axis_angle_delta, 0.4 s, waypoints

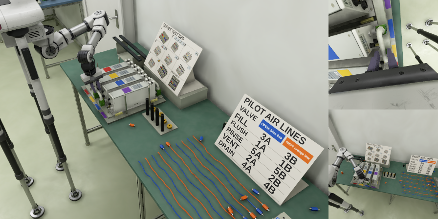R 406 -259 101, 15 -1 -99, -99 1 -15, 22. Base. Camera -17 -1616 1082, 42 64 -64, 84 -55 1

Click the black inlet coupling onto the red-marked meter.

position: 2.5 0.8 6.0; rotation: -0.14 0.08 0.99 9.3
base: 0.0 -0.1 0.0
